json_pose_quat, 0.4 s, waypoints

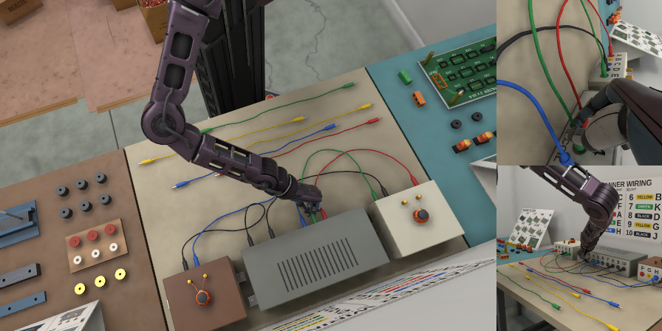R 485 -273 38, 55 -28 -79, 45 89 0, 0, tips 15 34 105, 14 47 105, 5 38 53, -8 36 47, -18 35 43. Base. Camera 544 -514 965, -28 23 -93, 72 69 -5
{"arm": {"position": [0.485, -0.273, 0.038], "rotation": [0.315, 0.218, 0.921, -0.076], "gripper": 0.000, "thumb": [0.015, 0.034, 0.105], "index": [0.014, 0.047, 0.105], "middle": [0.005, 0.038, 0.053], "ring": [-0.008, 0.036, 0.047], "little": [-0.018, 0.035, 0.043]}, "base": [0.000, 0.000, 0.000]}

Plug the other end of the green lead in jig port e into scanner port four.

{"arm": {"position": [0.482, -0.272, 0.039], "rotation": [0.320, 0.218, 0.919, -0.076], "thumb": [0.013, 0.040, 0.103], "index": [0.015, 0.041, 0.104], "little": [-0.018, 0.034, 0.044]}, "base": [-0.001, 0.001, 0.000]}
